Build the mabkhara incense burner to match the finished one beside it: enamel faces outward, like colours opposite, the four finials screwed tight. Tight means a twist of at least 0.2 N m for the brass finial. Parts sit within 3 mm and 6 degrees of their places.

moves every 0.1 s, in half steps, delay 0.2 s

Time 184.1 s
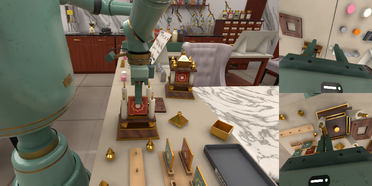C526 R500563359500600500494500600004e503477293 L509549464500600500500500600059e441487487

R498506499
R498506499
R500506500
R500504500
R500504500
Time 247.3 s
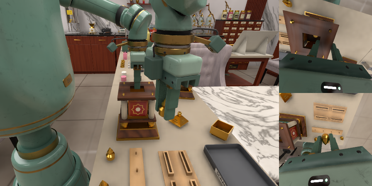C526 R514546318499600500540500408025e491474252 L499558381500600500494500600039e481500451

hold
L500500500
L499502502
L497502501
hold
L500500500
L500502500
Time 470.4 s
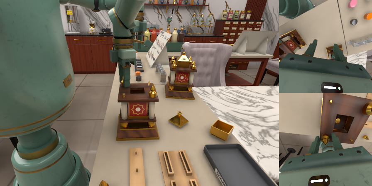C526 R487556381500600499552500415039e500473315 L497536442500600499552501585054e441483488

R498500499500440500500
R500500500500440500500
R500498500500442500500
R500498500500442500500
R500500500500440500500
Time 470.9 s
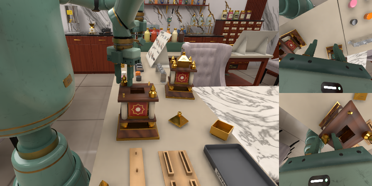C526 R487556381500600499590500457039e500470317 L497536442500600499552501585054e441483488

R499500502500454500500
R498498499500480500500
hold
R498500499
hold
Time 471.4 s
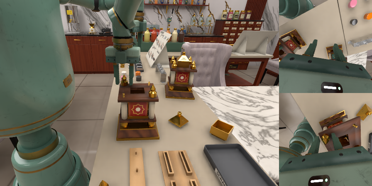C526 R487556381500600499599499488039e499469317 L497536442500600499552501585054e441483488

hold
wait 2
R500498500500500500497
R500498500500500500497
R500500500500500500497
hold
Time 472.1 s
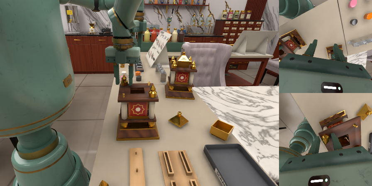C526 R487556381500600499599500488036e499469317 L497536442500600499552501585054e441483488

R498500499500500500497
hold
R500498500500500500497
hold
R498500499500500500497
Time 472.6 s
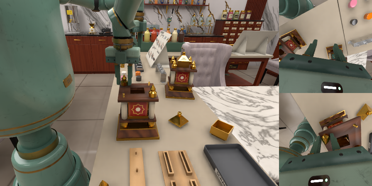C526 R487556381500600499599500488027e499469317 L497536442500600499552501585054e441483488

R498500499
R498500499500500500497
hold
R498500499500500500497
R498500499500500500497
R498500499500500500497
R498500499500500500497
R500500500500500500497
R500500500500500500497
R500500500500500500497
R500500500500500500497
R498500499500500500497
R498500499500500500497
hold
R500500500500500500497
R500500500500500500497
hold
R500500500500500500497
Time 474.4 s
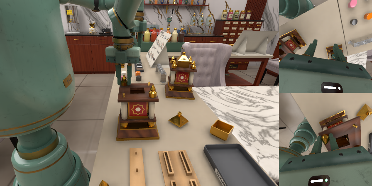C526 R487556381500600499599500488025e499469317 L497536442500600499552501585054e441483488

R500500500500500500497
R500500500500500500497
R500500500500500500497
R500500500500500500497
R500500500500500500497
R500500500500518500497
R500500500500550500497
R500500500500570500500
R500500500500576500500
R500498500500578500497
R500498500501578498500
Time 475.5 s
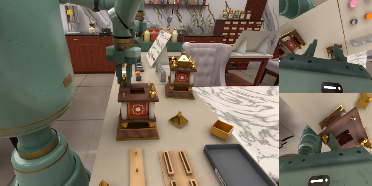C526 R487556381500600499587500450025e500471316 L497536442500600499552501585054e441483488

R499498497501578498500
R499498497500576500500
R500500500500578500500
R500500500498568499500
R498500499498546499500
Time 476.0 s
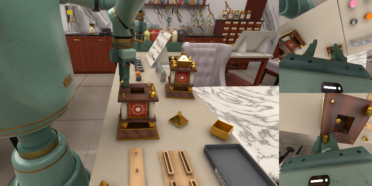C526 R487556381500600500531500405026e500475314 L497536442500600499552501586054e441483488

R498500499500530500497
R498500499500526500500
R498500499500526500500
R500500500500526500500
R500500500500526500500
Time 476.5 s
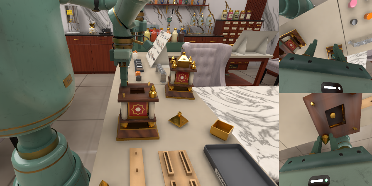C526 R487556380500600500492500400025e500477314 L497536442500600499552501585054e441483488

R498500499500526500500
R498500499500526500500
R500500500500490500500
hold
hold
